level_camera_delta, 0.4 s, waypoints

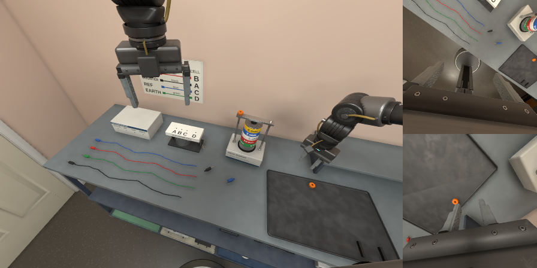R 455 576 389, 0 100 -1, -63 0 78, 40. L -94 212 316, 0 100 0, 100 0 9, 110. Base. Camera 740, 0 72 70, 100 0 0

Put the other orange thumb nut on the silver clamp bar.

R572578470501440500500 L500500500 B500500500
